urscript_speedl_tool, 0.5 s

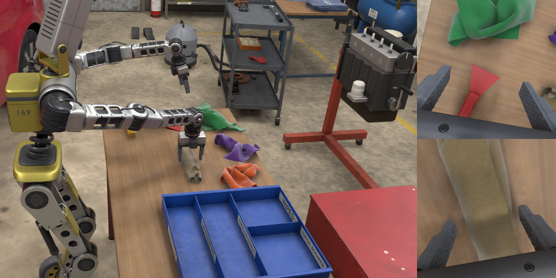R 2 1097 1784, -2 100 7, 97 0 23, 80. L -45 919 2136, 24 97 8, 32 0 -95, 90. Base. Camera 1130, 4 49 87, 100 -7 0

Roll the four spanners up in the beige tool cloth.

speedl(in_tool([0.000, -0.003, 0.008, 0.00, 0.00, 0.00]), a=5) # right
rq_move(78) # right
speedl(in_tool([0.000, 0.000, 0.000, 0.00, 0.00, 0.00]), a=5) # left
rq_move(47) # left
set_base([0.000, 0.000, 0.000])
